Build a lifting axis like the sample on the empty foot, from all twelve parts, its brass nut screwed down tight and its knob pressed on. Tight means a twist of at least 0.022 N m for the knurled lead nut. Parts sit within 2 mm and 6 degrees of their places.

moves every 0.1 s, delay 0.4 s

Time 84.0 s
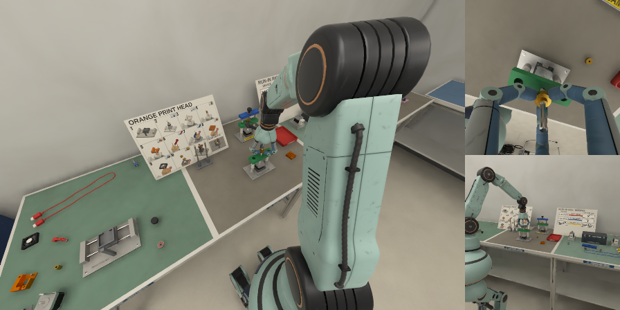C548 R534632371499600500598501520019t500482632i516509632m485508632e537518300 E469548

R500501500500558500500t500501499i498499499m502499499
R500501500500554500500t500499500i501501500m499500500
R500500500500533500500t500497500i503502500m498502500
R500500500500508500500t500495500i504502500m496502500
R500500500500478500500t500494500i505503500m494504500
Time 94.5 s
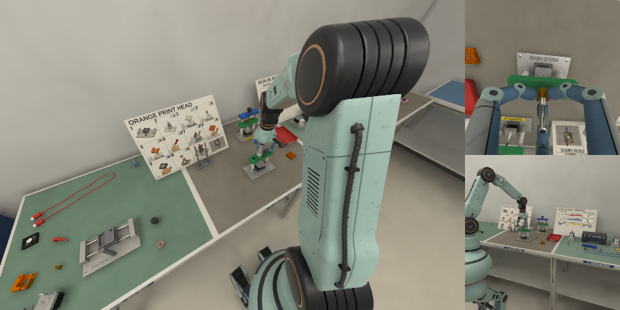C548 R534632371500600500400500500019t500483633i516508633m486509633e537518300 E469548

R500501500500558501500
R500501500500558500500
R499501500500558500500
R499501501500558500500
R500501501500558501500
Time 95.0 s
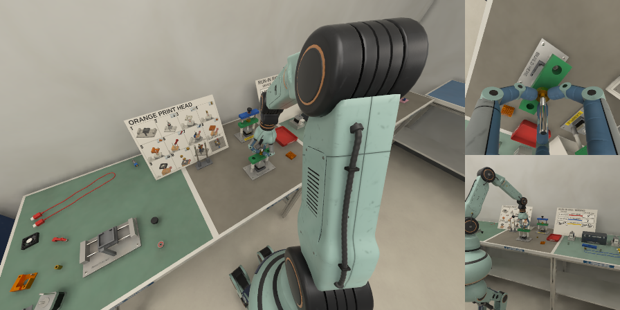C548 R534632371500600500464500593018t500483633i516508633m486509633e537518301 E469548

R500501500500559501500
R500502500500558500500
R500502500500558500500i489496493
R500501500500559500500
R500502501500558500500
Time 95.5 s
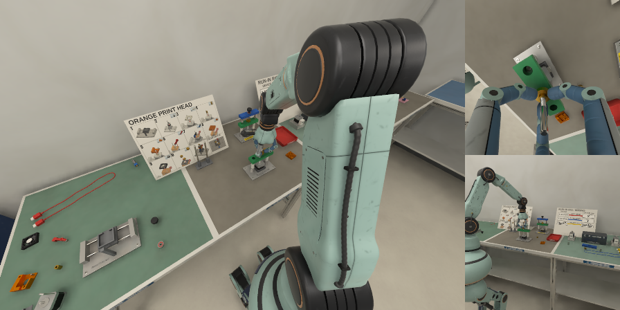C548 R534633372500600500558500582018t500483633i516508633m485508633e536519301 E469548

R500502501500558500500
R500502500500559500500
R500502500500559501500t500505497i491497495m507495495
R500501501501558501500t500502499i497499498m502498498
R500501501500554500500t500499500i501500500m499501500
